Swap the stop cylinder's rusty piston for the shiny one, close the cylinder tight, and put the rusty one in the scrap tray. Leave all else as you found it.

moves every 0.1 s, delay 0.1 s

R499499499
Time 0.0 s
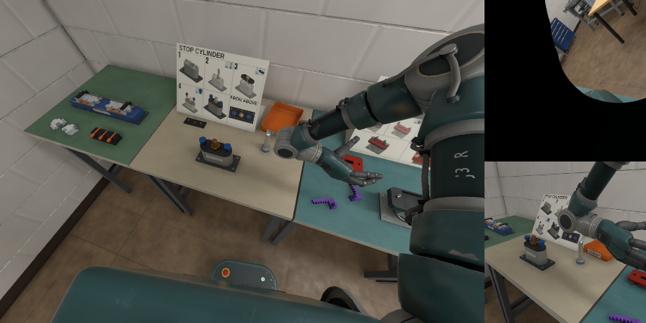C558 R583606321594505533531525408096t515488623i521606624m504606625r487607622l472604602e570537306 E509558

B500502500
B500508498
B501516497
B502525495
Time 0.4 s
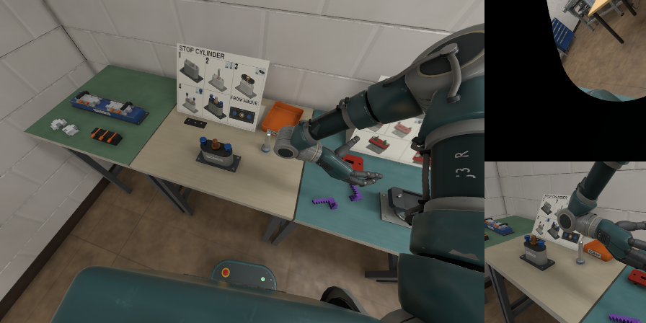C558 R583606321594506533531525408096t515488623i521606624m504606625r487607622l472604602e570537306 E509558

B502533494
B502541492
B503548490
B504553489
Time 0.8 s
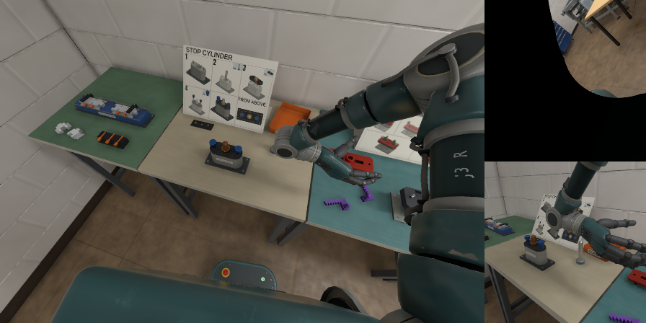C558 R583606321594505533531524408096t515488623i521606624m504606625r487607622l472604602e572537306 E509558

B504559488
B504563487
B504567486
B504570486
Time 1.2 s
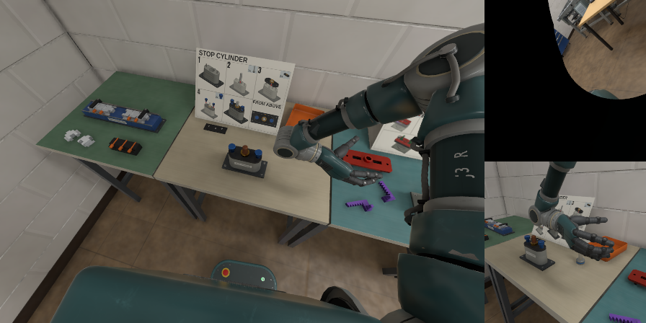C558 R583606321594505533531524408096t515488623i521606624m504606625r487607622l472604602e573537306 E509558

B504572486
B505573486
B505573485
B505572485
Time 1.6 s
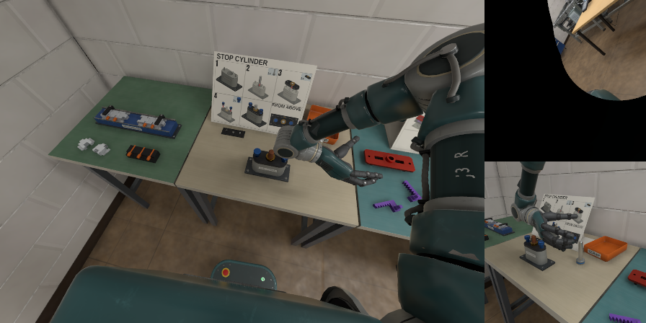C558 R583606321594505533531525408096t515488623i521606624m504606625r487607622l472604602e574537306 E509558

R499500499 B504570486
B504567487
B504563487
B504558488
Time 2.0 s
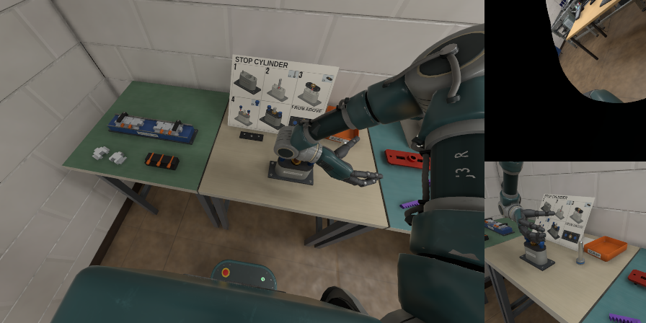C558 R584606321594505533531525408096t515488623i521606624m504606625r487607622l472604602e574537306 E509558

B503552489
B503545491
B502538492
B502531494
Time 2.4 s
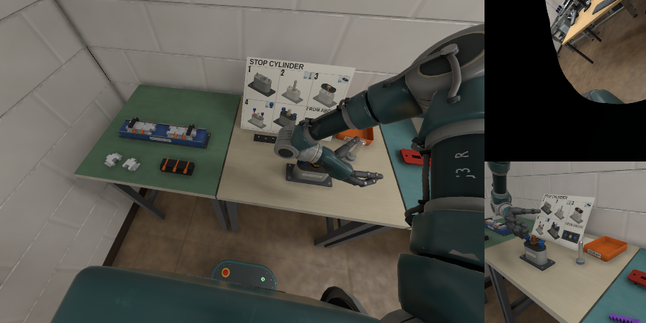C558 R584606321594505533531524408096t515488623i521606624m504606625r487607622l472604602e571537306 E509558

B501524495
B501516497
hold
hold
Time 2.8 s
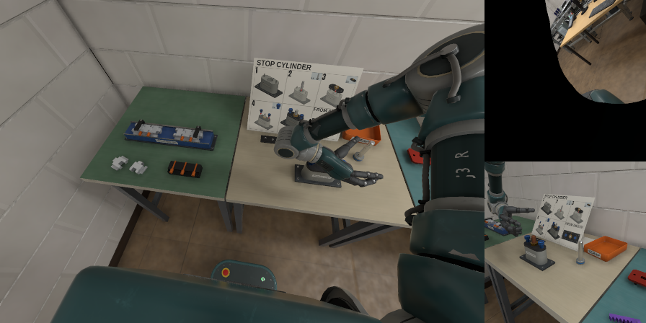C558 R584606321594505533531524408096t515488623i521606624m504606625r487607622l472604602e571537306 E509558

hold
hold
hold
hold
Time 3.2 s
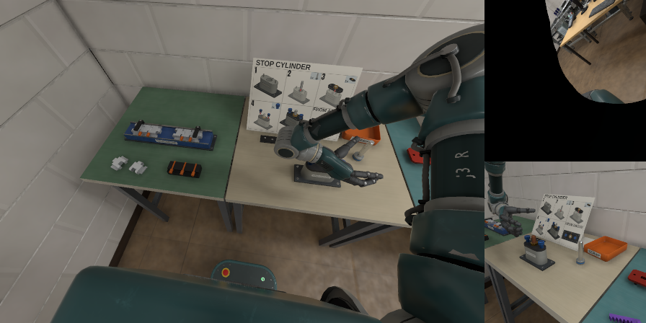C558 R583606321594506533531525408096t515488623i521606624m504606625r487607622l472604602e570537306 E509558

hold
hold
hold
E493499
E470497
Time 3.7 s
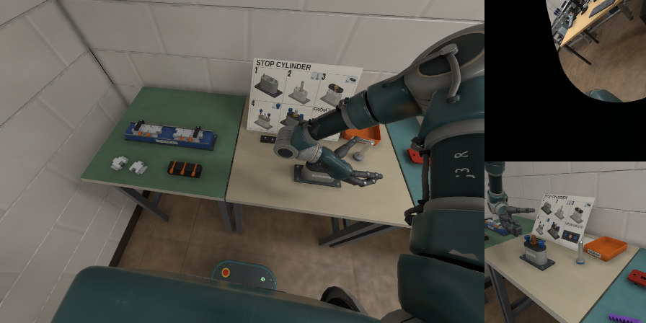C558 R583606321594506533531525408096t515488623i521606624m504606625r487607622l472604602e570537306 E509558

E438494
E410491
E399490
E412491
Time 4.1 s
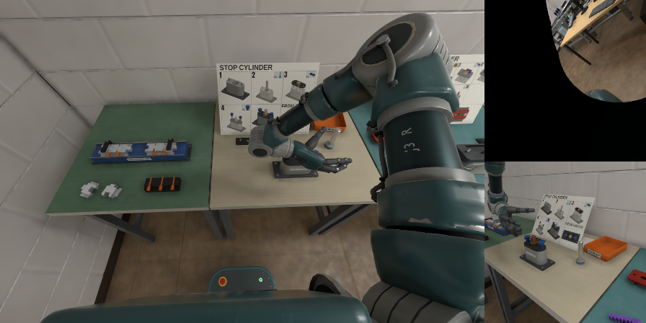C557 R560607338583506555552524418096t515488623i521606624m504606625r487607622l472604602e551537321 E495556

E442494
hold
hold
hold
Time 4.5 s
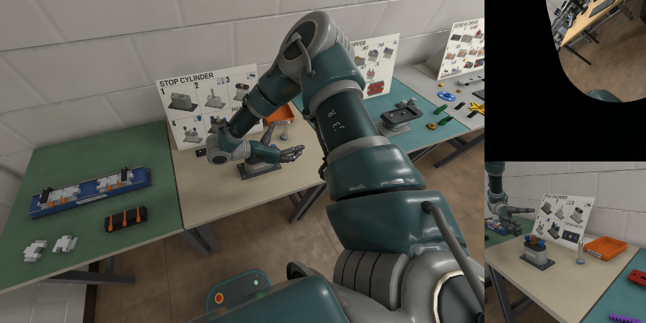C555 R532607350568506573570525433096t515488623i521606624m504606625r487607622l472604602e528538331 E481555

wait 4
Rr500498500
Ri501500500m501500500r500475500l501490505
Ri502500500m502500500r501445484l504460505
Rr502440459l507438484
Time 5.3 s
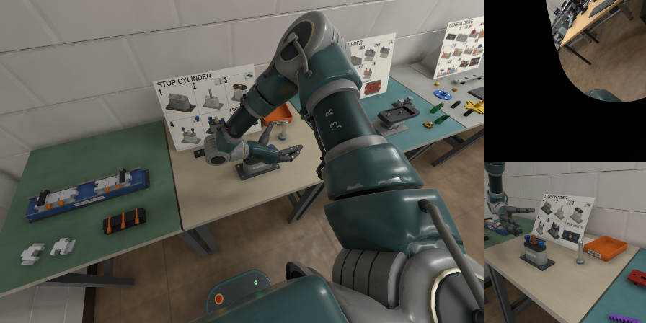C555 R531607350567506574571525434096t515488623i522605624m504606625r487591622l472599605e526538331 E480555

Rr503461446l506447457
Ri501500500r502487461l503475456
Rl500497472
Rr500500496l500500493
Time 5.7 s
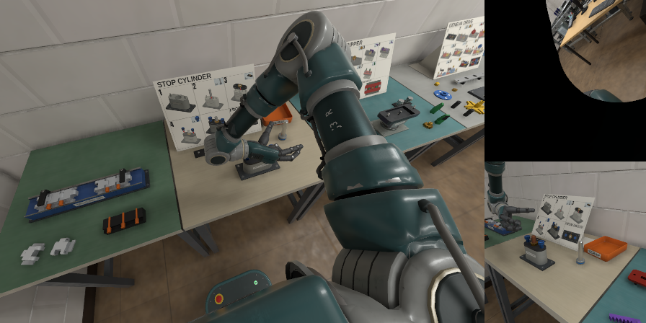C555 R531607350567506574571525434096t515488623i523605624m506606625r490540568l479538566e526538331 E480555

Rl501500498
R499499498501500500500r500500499l501500498
R499499498502501501500l501500498
R498499498504501502500
R498499498507502502500l500501499
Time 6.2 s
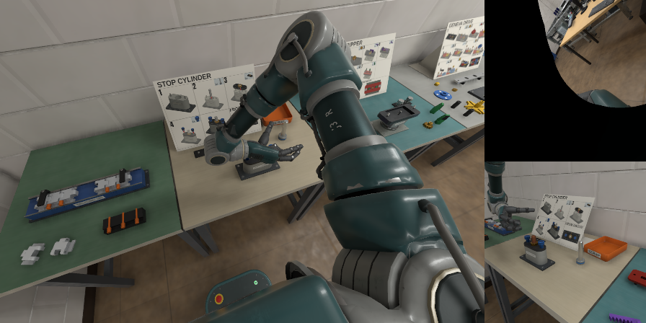C555 R531607350567505574571526434096t515488623i524605624m506606625r490540566l479538561e526538331 E480555

R498499497509502503500l500501499
R498499497511503504500
R498499497514503505500
R498499496516504506500
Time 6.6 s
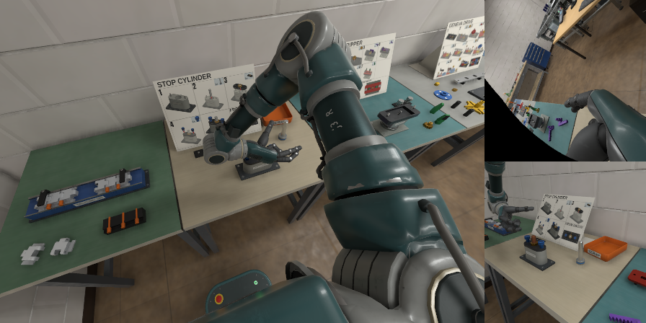C555 R530607350569500572568536436096t515488623i524605624m506606625r490540566l479539560e527538331 E480555

R497499495518505507500
R497498495520506507500e506504501
R497499495521507508500
R497500494523508508500
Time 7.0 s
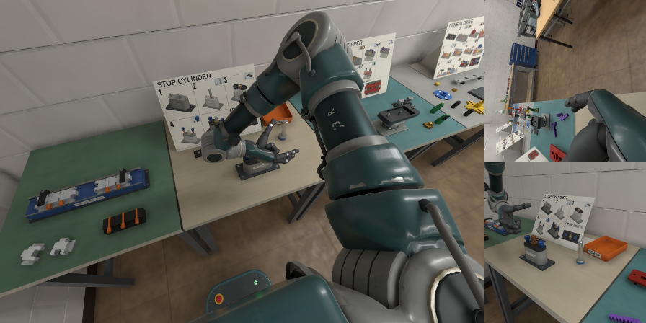C555 R529606348574489566559557443096t515488623i524605624m506606625r490540566l479539560e528538331 E480555

R496500493525509509500
R495500493527510509500
R495501493528511510500e507504501
R495502492529512510500e507504501
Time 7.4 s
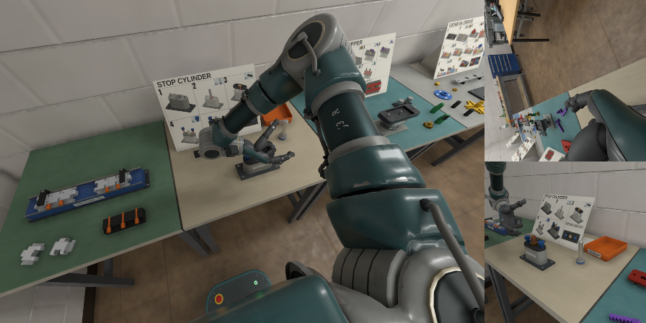C555 R529606346582480553546578457096t515488623i524605624m506606625r490540566l479539560e530539331 E480555

R495503492530514510500e508505501
R493504492532515510500e507505501
R493505493533516511500
R492505493533517511500
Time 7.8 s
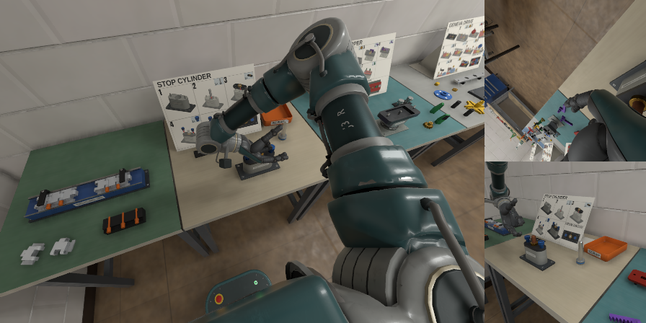C555 R527607342594477524526596491096t515488623i524605624m506606625r490540566l479539560e533541332 E480555

R491505494534518511500
R490506494534520510500
R489507496534521510500e508504500
R488507497534522510500e507507501
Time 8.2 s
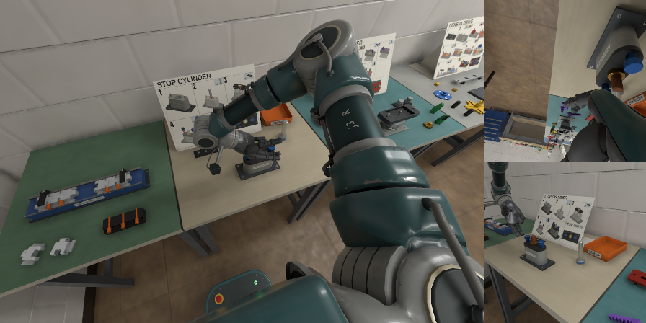C555 R524610339599489490514594532096t515488623i524605624m506606625r490540566l479539560e535541332 E480555

R488507499534522510500
R487506500534523510500
R487507501534524510500
R486505503533525509500
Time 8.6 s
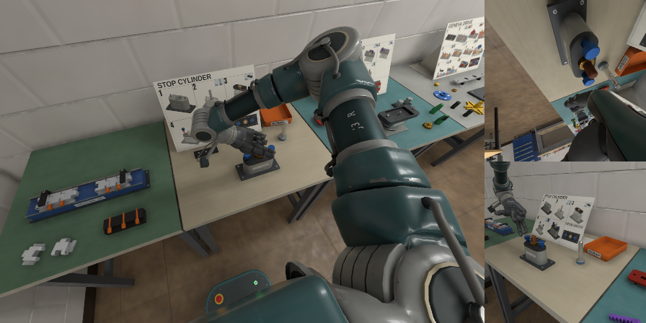C555 R518615337591515461517572567096t515488623i524605624m506606625r490540566l479539560e538543332 E480555

R486504505532526509500e507506500
R487504507531526508500
R488503508530526508500
R488501509529526508500
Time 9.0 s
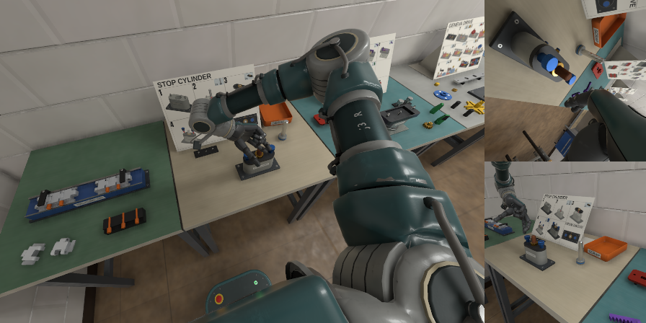C555 R512618339569548446537541583096t515488623i524605624m506606625r490540566l479539560e541544332 E480555

R489500509527526508500
R490499510526526507500e506506500
R491499510525526506500
R492498511524525506500
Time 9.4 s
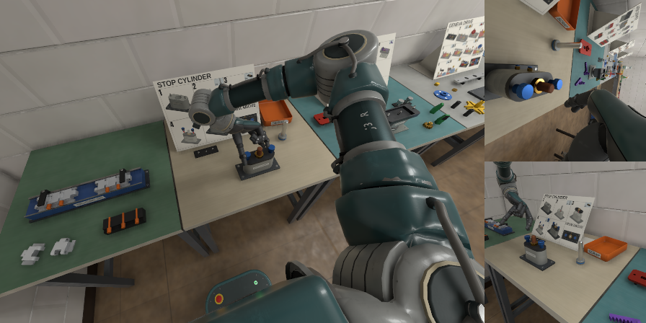C555 R507619344542575449564515575096t515488623i524605624m506606625r490540566l479539560e544545332 E480555

R493496511522524506500
R494496510520523505500
R495496510519522505500
R496496509518521504500
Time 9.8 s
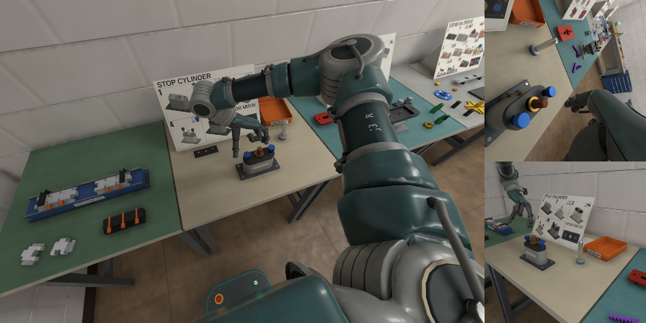C555 R503619348522590462583503555096t515488623i524605624m506606625r490540566l479539560e546545332 E480555

R497495508516519504500
R498495507514518503500
R499495507512516503500e503505500
R499496506511514503500
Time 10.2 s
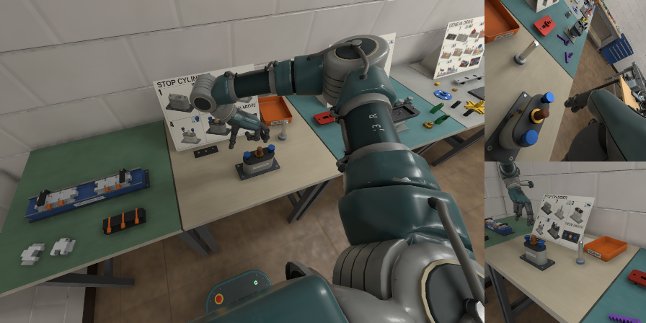C555 R501617354507598482596498526096t515488623i524605624m506606625r490540566l479539560e547545331 E480555

R499496504510512502500
R499496503508510502500
R499497502506508501500
R500498502505506501500
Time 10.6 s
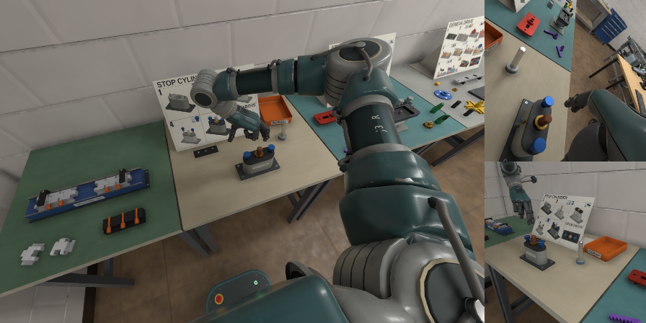C555 R501616357501600495600499509096t515488623i524605624m506606625r490540566l479539560e549546331 E480555

R500499501503504501500
hold
R499499498500501500500
R499499498
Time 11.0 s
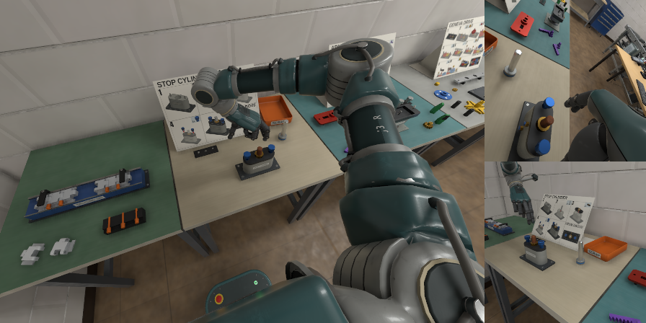C555 R501615358500600500600500502096t515488623i524605624m506606625r490540566l479539560e549546331 E480555

hold
hold
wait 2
R499499497
hold
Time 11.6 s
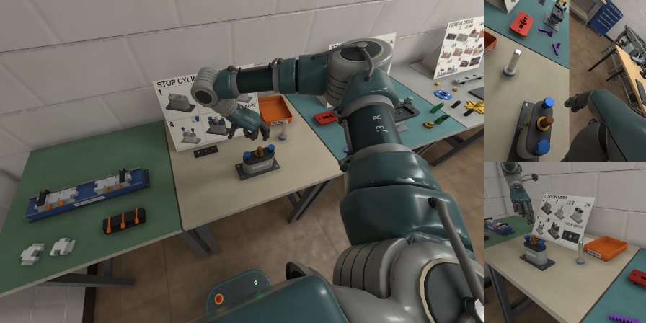C555 R501615358500600500600500502096t515488623i524605624m506606625r490540566l479539560e549546331 E480555

hold
hold
R500505498t500505501i500492501m500495500
R500511497t500510501i500486501m500489500e499500500
R500515496t500511501i500486501m500488500e494498501
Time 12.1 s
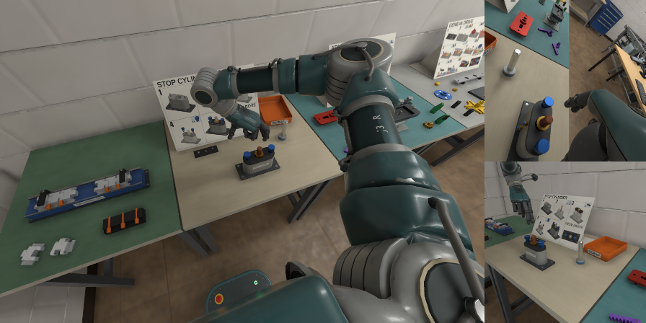C555 R501615357500600500600500502096t515488623i524605624m506606625r490540566l479539560e549547331 E480555

R498515496t500513500i500489500m500488500e492495501
R498515495t500512500i500489500m500488500e492496501
R499515495t500513500i500489500m500488500e493499501
R500515496t500513500i500489500m501488500
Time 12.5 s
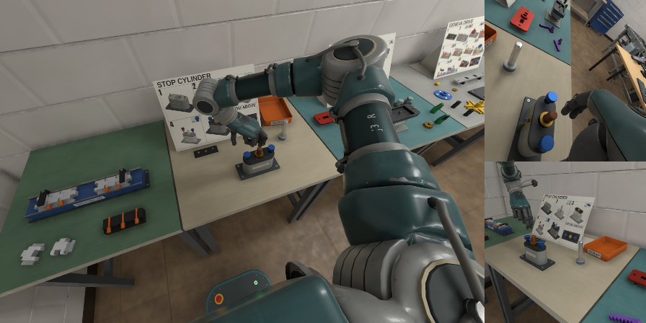C555 R501622356500600499600500502069t515504624i524586626m506590625r490540566l479539560e547545331 E480555

R500517496t500512500i500489500m501488500
R500520497t500510500i500495500m500490500
R499522497t500502500i500496500m500495500
R499521498t500502500m500497500
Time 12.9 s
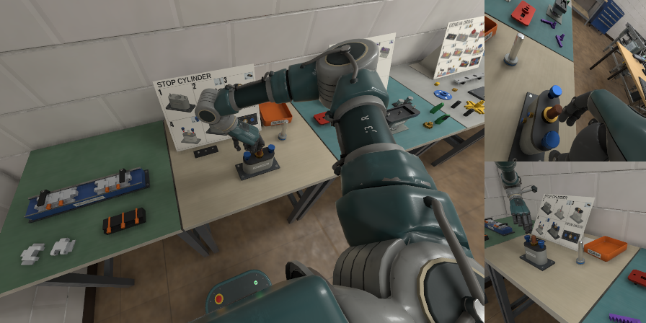C555 R501630355500600499600500502040t515519624i524573626m507575625r490540566l479539560e545548332 E480555

R499518498t500502499i500497499m500498499
R500510498501500500500t501513497i499493498m500493498r500500498l500500498
Rt500501500i500499500m500499500r499500500l500499500
Rt500508499i500497500m500496499r500500499l500500499
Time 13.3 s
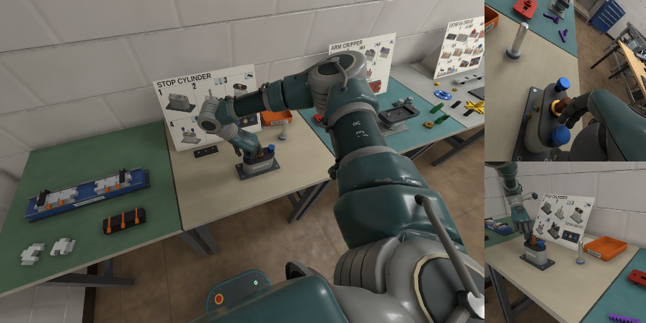C555 R501637355500600500600500502032t515523623i523569625m506570624r490540566l479539559e544552332 E480555

R500499499t499495502i501504501m500504501r500500501l500500501
Rm500503501
Rt500500501i500496500m500497501
Rt500505500i500496500m500496500
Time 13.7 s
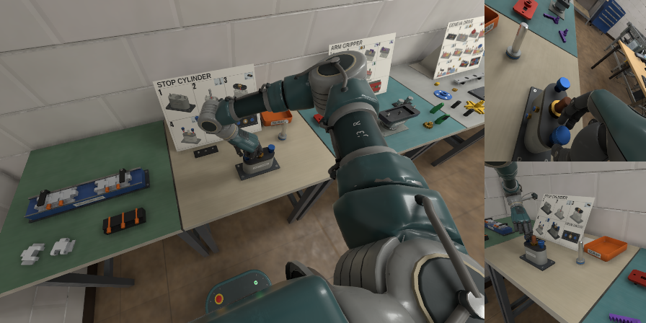C555 R501637355500600500600500502031t515524624i524570625m506571625r490540566l479539559e544552332 E480555

Rt500506500i500495500m500495500
Rt500505500i500496500m500495500
Rt500499500i500496500
Rt500499500i500495500m500495500
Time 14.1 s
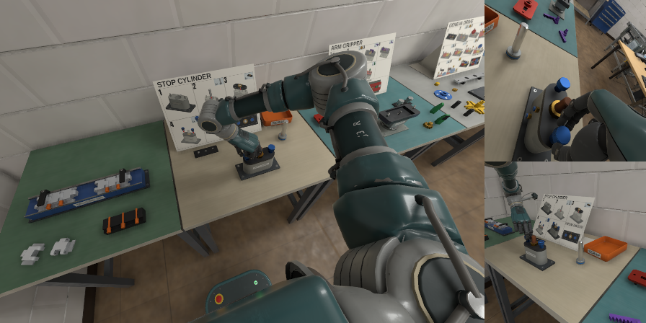C555 R501637355500600500600500502022t515528625i524565625m506566625r490540566l479539560e544552332 E480555

Rt500505499i500499500m500498499
Rt501514497i499497499m500496498r500501498l500500498
Rt502520494i499494498m499494497r500500497l501500497
Ri499493497m499493497
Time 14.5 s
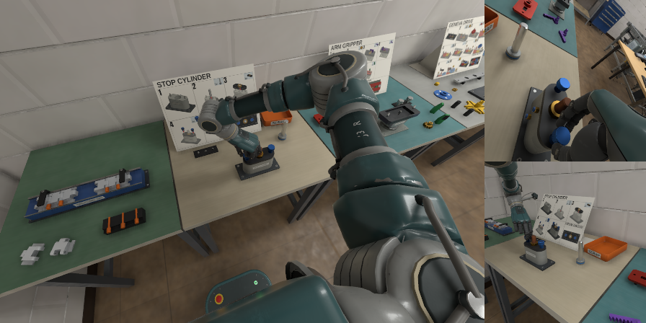C555 R501637355500600500600500502020t515528625i524563626m507564625r490540565l479539559e544552332 E480555

Rt501518494i499491497m499491496r500500497l501501497
R500500499500496500500t501517495r500500497
R500499499500478500500m500491497l500500498e506491499
R500499499500458500500r500500497l500500498
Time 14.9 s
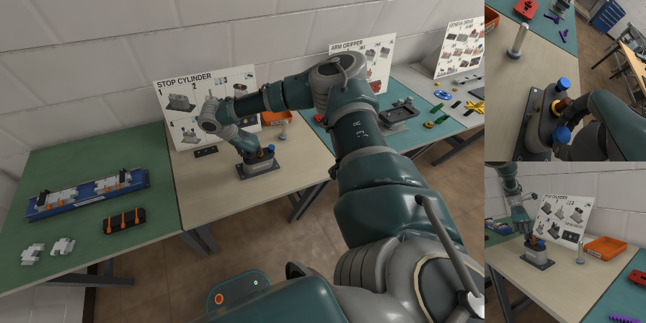C555 R501637355500600500600500504018t515530624i524563625m506564625r490540561l479540555e544552332 E480555

R500499499500446500500
R500499499500443500500r500501497l500501498e532493494
R500500500500443501500
R500500500500443501500e548503486
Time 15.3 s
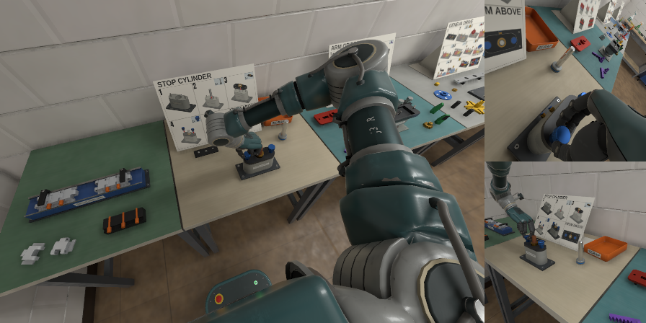C555 R501637355500600500576500565018t516530624i524563625m506563625r490540559l479540553e552548331 E480555

R500500500500443501500m500493497r499501499l500501499e556511480
R500500500501443501500
R500500500501443501500e553507473
R500500500501443500500t499519494i498493498r500501499l500501499
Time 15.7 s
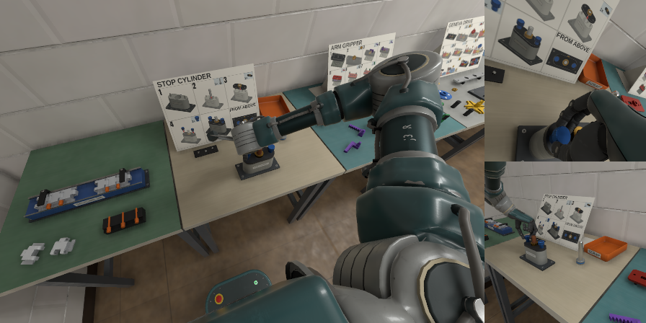C555 R501637355500600499507501600018t516529625i524562625m506562625r490542557l478541552e572549324 E480555

R500500500500446500500
R500501500500450500500
R500500501500460501500e503477496
R500500501500473501500
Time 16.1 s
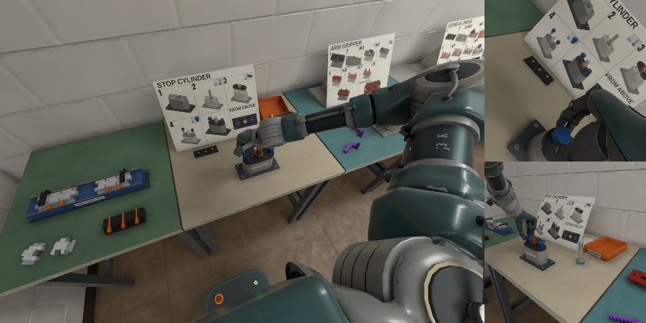C555 R500637355501600500443501582018t516530625i524563625m506563625r490542556l478542551e584547317 E480555

R500500501499482501500
R500500500499485501500e487481505
R500500501500485500500e490487504
R500500501500486500500e496497502
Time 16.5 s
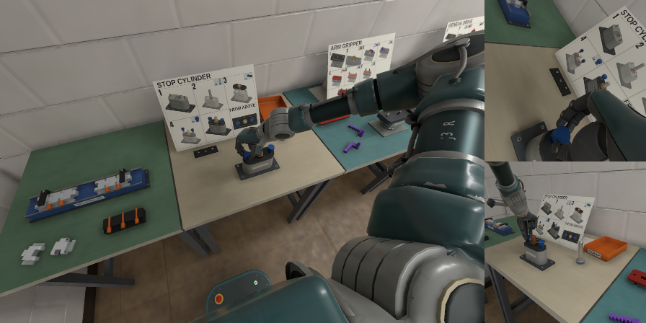C555 R500637355500600499415500553018t516530625i524563625m506563625r490542556l478542551e581538318 E480555

R499501501500486500500
R499501501500484500500
R499501500500478500500t498518494r500501500e518539493
R500500500499473500500e515545494
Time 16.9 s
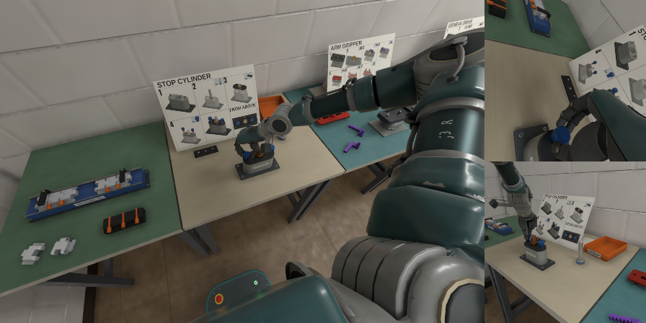C555 R501637355501600500406501533018t516529625i524563625m506563625r490542556l478542551e581540318 E480555

R500500501499470501500
R499500500499465501500e496533502
R499500500500457501500
R499500500499449501500
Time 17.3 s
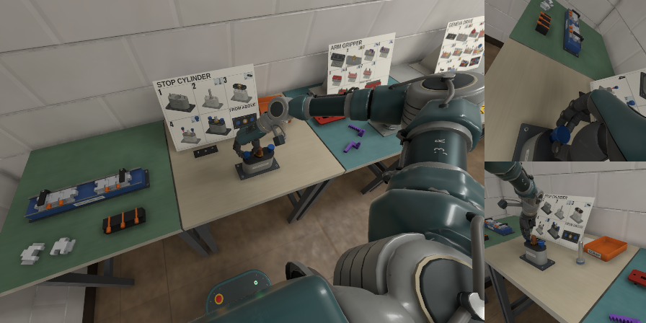C555 R501636355501600500400501492018t516530624i524563625m506563625r490543556l478542551e584554317 E480555

R499500500499445500500e459512523
R498500500499443500500
R498500499499443500500e451505521
R498500499499443500500
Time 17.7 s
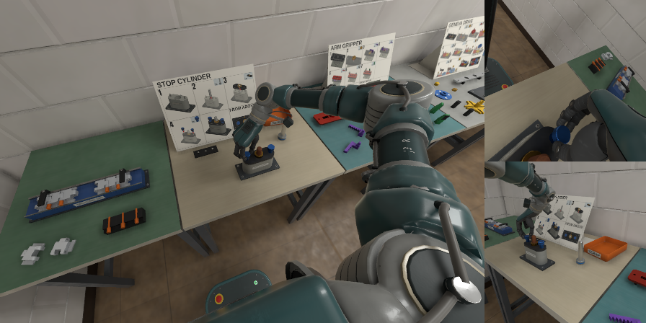C555 R501637355500600501432501427018t515530624i524564625m506564625r490543556l478542551e570561324 E480555

R498500499499443500500e451499515
R498500498499443500500e454495512
R498500498500442499500
R498500498500442499500e466492506
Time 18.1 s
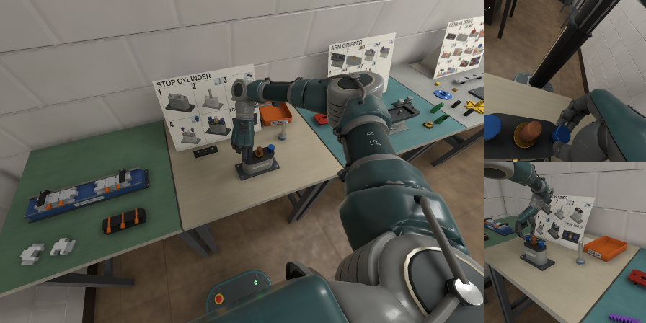C555 R501636355499600500495500400018t515530624i524563625m506564625r490543556l478542551e552560330 E480555

R498500498500443499500
R498500498500451499500
R499500498500472500500i499490497
R499500498499490500500
